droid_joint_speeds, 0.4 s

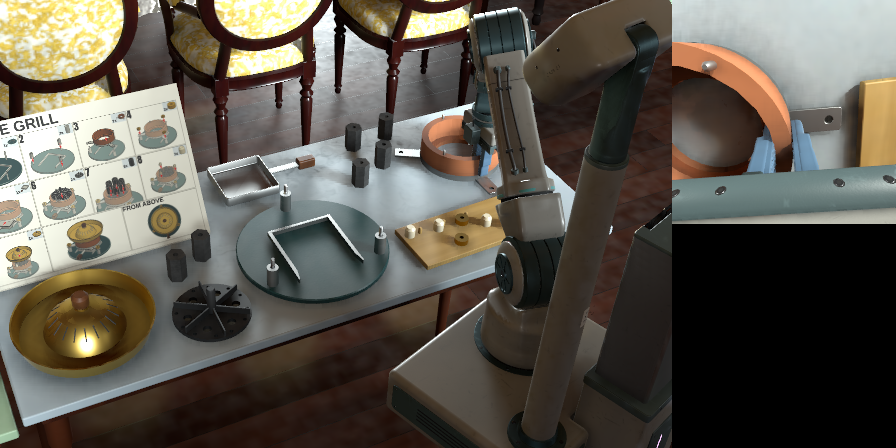R joints 31 45 -19 94 19 45 -130, 454 -388 29, 0 0 -100, -95 32 0, 14. Torso joints 481. Base. Camera -508 1067 1259, 53 -56 -63, -71 -71 3

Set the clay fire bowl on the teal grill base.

[-0.01, -0.08, -0.02, 0.00, -0.04, 0.07, 0.02, 1.00, 0.000, 0.000, 0.000, 0.000]
